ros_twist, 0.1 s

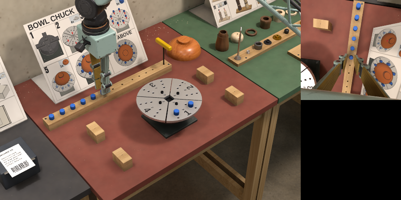R 782 502 70, 0 0 -100, 99 16 0, 29. Camera -531 977 1192, 67 -34 -65, -47 -88 -3

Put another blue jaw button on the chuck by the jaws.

twist: {linear: {x: 0.006, y: 0.006, z: -0.040}, angular: {x: 0.00, y: 0.00, z: 0.00}}
gripper: {position: 0.011}
